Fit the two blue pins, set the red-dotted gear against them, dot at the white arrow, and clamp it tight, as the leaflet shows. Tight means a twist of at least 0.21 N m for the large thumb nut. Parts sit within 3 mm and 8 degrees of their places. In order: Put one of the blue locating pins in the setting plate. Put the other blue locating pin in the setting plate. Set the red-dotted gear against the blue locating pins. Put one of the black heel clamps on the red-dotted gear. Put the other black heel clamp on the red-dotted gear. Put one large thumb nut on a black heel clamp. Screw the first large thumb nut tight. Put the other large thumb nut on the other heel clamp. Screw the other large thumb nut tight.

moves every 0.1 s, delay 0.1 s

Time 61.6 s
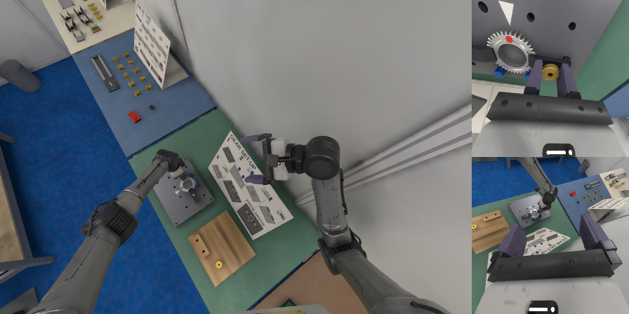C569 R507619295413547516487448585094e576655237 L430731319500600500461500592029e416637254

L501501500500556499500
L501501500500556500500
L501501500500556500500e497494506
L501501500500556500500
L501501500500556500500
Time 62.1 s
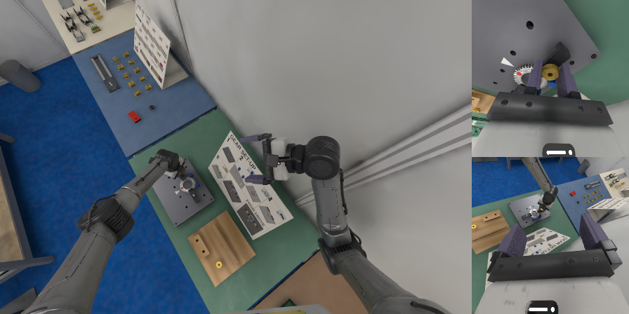C569 R507619295413547516487448585094e576655237 L430732319500600500558500582029e414635257

L501501500500556500500
L501501500500556500500
L501501499500552499500
L501501499500533500500
L501501499500513500500
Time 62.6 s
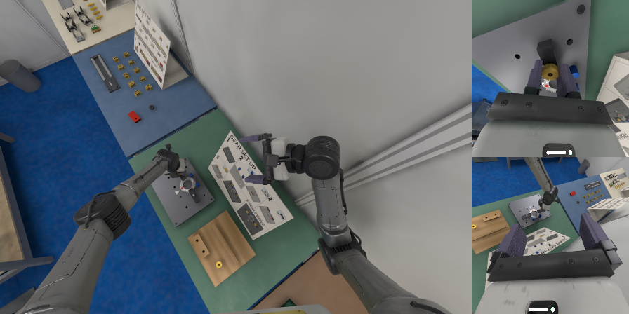C569 R507619295413547516487448584094e576655237 L430732319500600500600500499029e414633258

hold
hold
L500501499500500500510
L500501499500500500509
hold
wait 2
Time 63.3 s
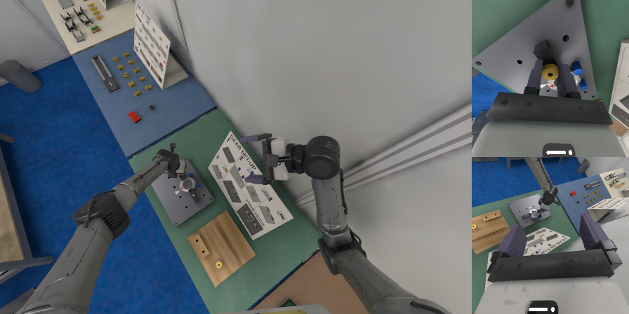C569 R507619295413547516487448584094e576655237 L430732319500600500600500494035e414633258

L500500501
L500499501500496500500
L500500501500477500500
L500500500500456500500
L500500500500446500500
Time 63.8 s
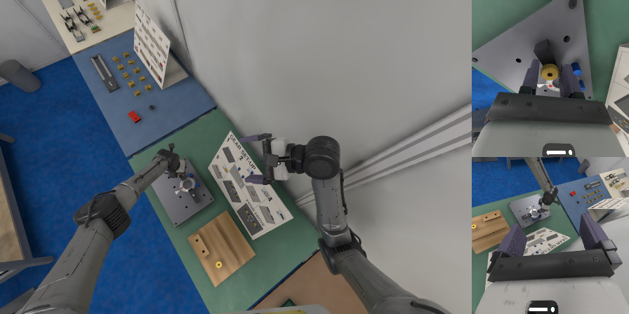C569 R507619295413547516487448585094e576655237 L430732319500600500599500517038e414634258

L501500500500444500500e501502498
L500500500500444500500
L500500500500444500500
L500500499500443500500
L501500500500443500500
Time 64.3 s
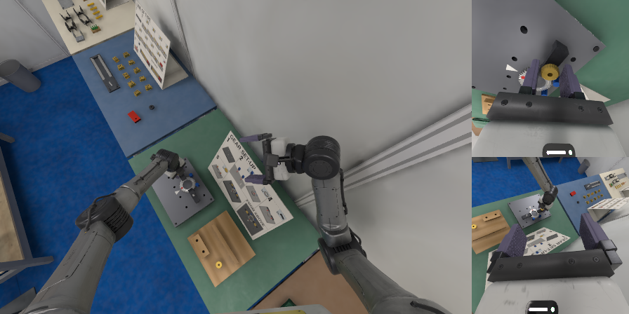C569 R507619295413547516487448585094e576655237 L430732319500600500537500593038e415636256

L500500501500444500500
L500500500500444500500
L500500499500444501500
L500500500500444501500e503502498
L500501500500444500500
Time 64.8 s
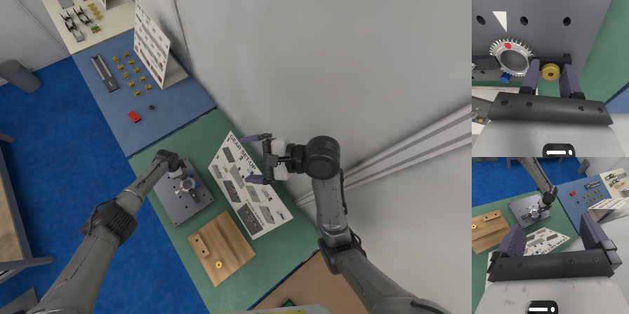C569 R507619295413547516487448585094e576655237 L430732319500600500440500580038e417638254

L500500501500443500500
L500500499500443500500
L501500500500444500500
L500500500500444500500
L500500500500444500500
